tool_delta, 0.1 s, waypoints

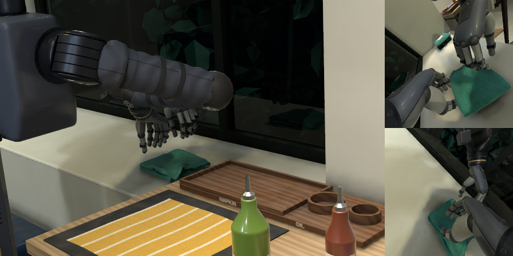R -174 560 1817, -7 99 10, 38 -6 92, 32, tips 15 24 125, 21 70 125, 4 70 125, -13 71 122, -28 73 109. L -82 560 1920, 6 99 -8, -61 10 79, 32, tips 15 -24 125, 21 -71 125, 4 -70 125, -13 -71 122, -28 -73 109. Base. Camera 652, -2 27 96, 100 7 0

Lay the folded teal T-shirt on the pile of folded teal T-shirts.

R505500501498500514499t500500500i500500500m500500500r500501500l500500500 L500506500500500500501t500500500i500500500m500499500r500500500l500500500 B500500500
